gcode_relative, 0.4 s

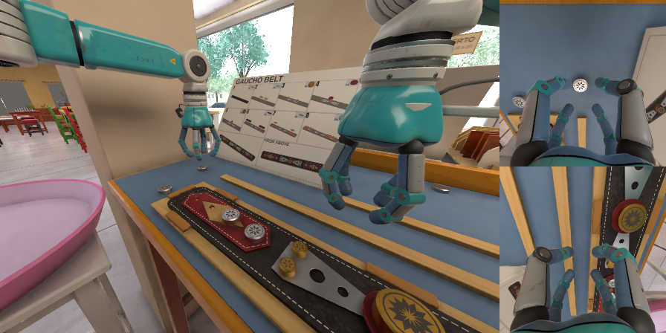R 367 -83 943, 0 0 -100, -28 96 0, 40, tips 0 -27 123, 27 0 123, 0 27 123, -27 0 123. L 592 244 911, 0 0 -100, 96 27 0, 49, tips 0 33 123, 30 0 123, 0 -30 123, -30 0 123. Base. Camera 168 18 1059, 91 18 -38, 19 -98 0

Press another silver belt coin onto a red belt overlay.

T1 G91 G1 X0.0 Y0.0 Z0.0 A0.0 B0.0 C0.0 S40.5
T2 G91 G1 X-3.1 Y1.4 Z-32.5 A0.0 B0.0 C0.0 S33.5
T2 M100 (thumb) 0.0 -5.9 0.0
T2 M100 (index) -6.7 0.0 0.1
T2 M100 (middle) 0.0 6.4 -0.1
T2 M100 (ring) 6.4 0.0 -0.1
